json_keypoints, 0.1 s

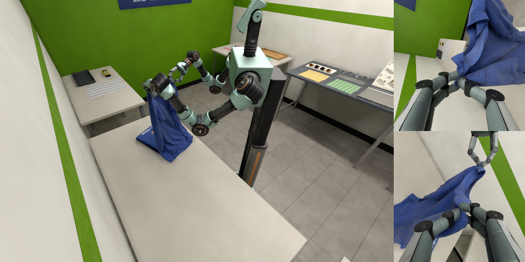R 520 -132 1346, 58 66 -47, 65 -3 76, 0, tips 0 -5 142, 12 7 144, -12 8 144. L 624 60 1379, 51 -67 -54, -52 26 -81, 0, tips 0 4 141, 12 -8 145, -12 -6 144. Base. Camera 293 985 1895, 4 -75 -67, -100 -5 0
{"right": {"points": [450.5, -211.5, 1402.8, 513.9, -131.7, 1338.8, 526.9, -132.3, 1354.0], "thumb": [0.0, -4.6, 141.6], "index": [11.5, 7.2, 144.4], "middle": [-11.5, 7.9, 144.3]}, "left": {"points": [563.2, 141.0, 1444.0, 618.7, 62.8, 1371.1, 629.0, 57.5, 1387.4], "thumb": [0.0, 4.2, 141.3], "index": [11.5, -8.1, 145.1], "middle": [-11.5, -6.5, 144.1]}, "base": [0.0, 0.0, 0.000]}

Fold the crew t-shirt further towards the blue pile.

{"right": {"points": [441.1, -201.4, 1407.6, 504.9, -122.0, 1343.4, 517.8, -122.5, 1358.7], "thumb": [0.0, 15.2, 129.4], "index": [11.5, -10.6, 135.8], "middle": [-11.5, -8.8, 136.1]}, "left": {"points": [553.3, 151.8, 1446.7, 609.4, 73.1, 1374.9, 619.6, 67.9, 1391.3], "thumb": [0.0, -15.1, 129.4], "index": [11.5, 10.7, 135.7], "middle": [-11.5, 10.1, 135.7]}, "base": [-36.3, 30.1, 0.043]}
